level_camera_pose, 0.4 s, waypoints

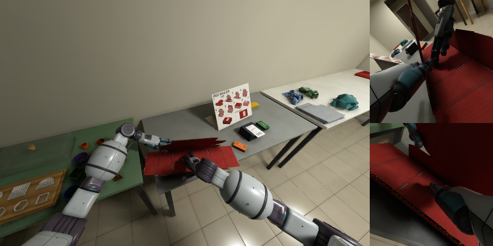R 50 738 354, 2 100 -6, -21 6 98, 35, tips 72 128 92, 37 177 120, 6 190 125. L -186 698 500, 13 98 12, -98 14 -12, 35, tips 73 -128 92, 37 -177 119, 6 -190 126. Base. Head 0 42. Camera 1515, 0 67 74, 100 0 0
R513684339502600494479506598035t500500500i500500500m500500500 L453675375513598512402514488035t500500500i500500500m500500500 B500500500 E500500

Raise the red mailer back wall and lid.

R513687338503599488480512597020i500501500m499487512 L451671382510599502401510487034t500499500i501500500 B499500500 E499500
